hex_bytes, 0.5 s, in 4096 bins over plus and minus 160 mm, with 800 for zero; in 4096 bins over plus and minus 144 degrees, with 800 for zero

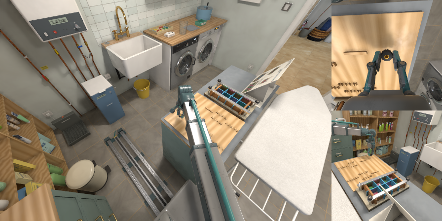R 109 709 515, 0 100 -1, -68 0 73, 29. Base. Camera 1613, 0 79 62, 100 0 0

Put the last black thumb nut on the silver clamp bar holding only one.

4D7530696801800638FE5800800800
